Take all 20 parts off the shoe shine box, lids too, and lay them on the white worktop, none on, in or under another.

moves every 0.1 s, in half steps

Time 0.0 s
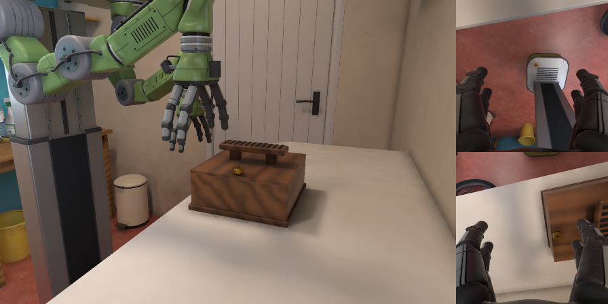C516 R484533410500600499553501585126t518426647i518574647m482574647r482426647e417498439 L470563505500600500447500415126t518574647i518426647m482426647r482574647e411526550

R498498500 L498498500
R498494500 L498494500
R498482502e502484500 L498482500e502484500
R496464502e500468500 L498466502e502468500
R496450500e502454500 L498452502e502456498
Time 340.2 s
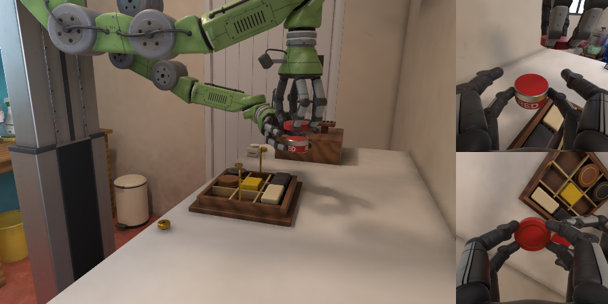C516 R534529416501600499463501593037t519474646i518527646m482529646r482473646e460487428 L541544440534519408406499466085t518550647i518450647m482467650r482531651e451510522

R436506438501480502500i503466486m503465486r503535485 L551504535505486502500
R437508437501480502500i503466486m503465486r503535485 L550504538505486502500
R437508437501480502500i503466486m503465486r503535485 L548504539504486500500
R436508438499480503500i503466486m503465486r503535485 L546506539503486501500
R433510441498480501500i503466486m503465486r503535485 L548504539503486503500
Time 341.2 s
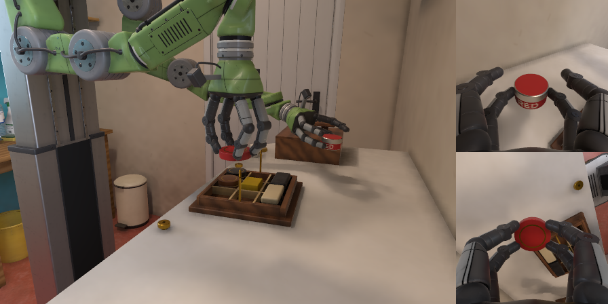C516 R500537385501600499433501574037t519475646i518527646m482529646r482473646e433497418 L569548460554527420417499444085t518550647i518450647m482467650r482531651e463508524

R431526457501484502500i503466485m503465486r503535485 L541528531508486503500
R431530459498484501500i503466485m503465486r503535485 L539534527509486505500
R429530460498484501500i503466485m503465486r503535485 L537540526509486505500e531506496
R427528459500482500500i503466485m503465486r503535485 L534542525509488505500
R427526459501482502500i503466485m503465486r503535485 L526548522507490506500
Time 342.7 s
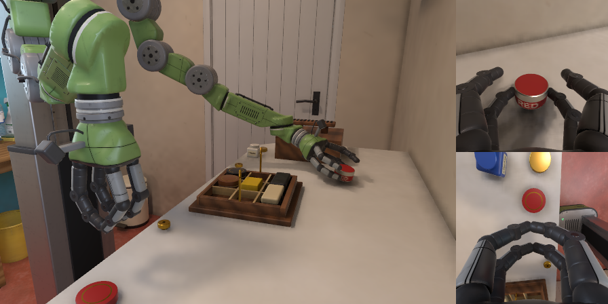C516 R456556357501600500410501544000t518493643i518504640m482506641r482496640e408508416 L583573470563537432426500432085t518550647i518450647m482467650r482531651e477513523

Rt500517492i500480490m500478489r500522489
Rt500518491i500479489m500477488r500522488
Rt500496503i500509506m500507505r500492505
Rt500500502i500505505m500503504r500496504
Rt500501502i500502504m500501503r500498504
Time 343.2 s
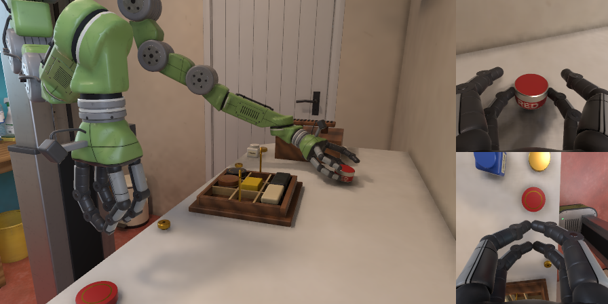C516 R456556357501600500410501545000t518492646i518508645m482509645r482492645e408508416 L584573470563537432426500432085t518550647i518450647m482467650r482531651e477513523

Rt500503501i500498501m500498501r500501502
Rt500503500i500495500m500496500r500504500
Rt500503498i500495498m500496498r500505498 L498502501
Rt500513494i500481491m500483492r500518491 L498504501
Rt500522488i500470482m500471483r500529482 L498504501
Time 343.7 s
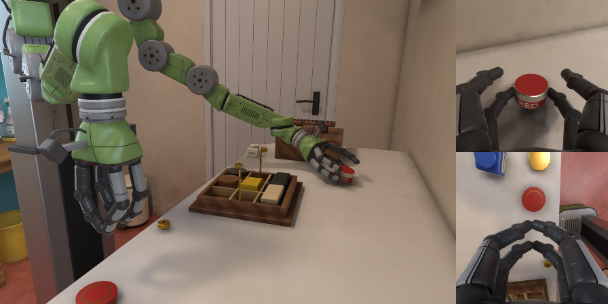C516 R456556357501600500411501545000t518495646i518506647m482506646r482495646e408508416 L584574470563538432426500432085t518550647i518450647m482467650r482531651e478513523

Rt500525485i500466477m500467478r500533478 L498502501
Rm500468479r500532478 L498502501
L498502501
L498504501
Rm500469479 L498506501
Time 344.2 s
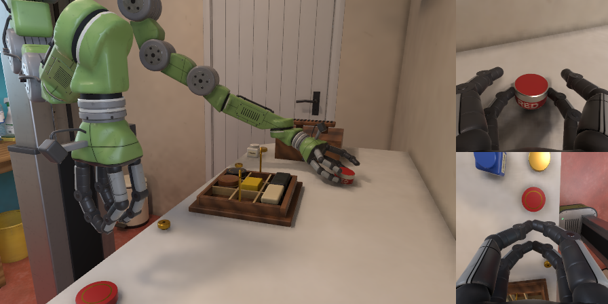C516 R456556357501600500411501545000t518496646i518506646m482505645r482495646e408508416 L584575470563537432426500432085t518550647i518450647m482467650r482531651e478514523

L498504501
L499502503
L497504503
L496504502
L498506501
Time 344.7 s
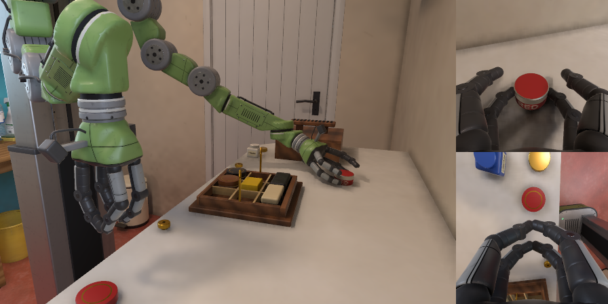C516 R456556357501600500411501545000t518496646i518506646m482505645r482496646e408508416 L584577470563537432426500432085t518550647i518450647m482467650r482531651e479514523

L498506501
hold
L496498502
hold
hold
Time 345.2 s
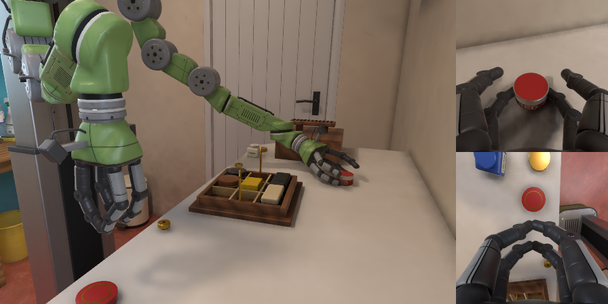C516 R456556357501600500411501545000t518496646i518506646m482505645r482496646e408508416 L584577470563537432426500432085t518550647i518450647m482468650r482530651e479514523

hold
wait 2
R506496521t501518488i500471481m500474483r500527482 Lm500510498r500490498
R517490543t500498497i500494494m500496495r500505495 Lm500501500r500499500
R528484564t500474501i500522500m500523501r500477501 Lt500501500i500499500m500499500r500501500
R534478577t500468501i500533501m500532501r500467501 L497498503t500502500i500498500m500499500r500502500
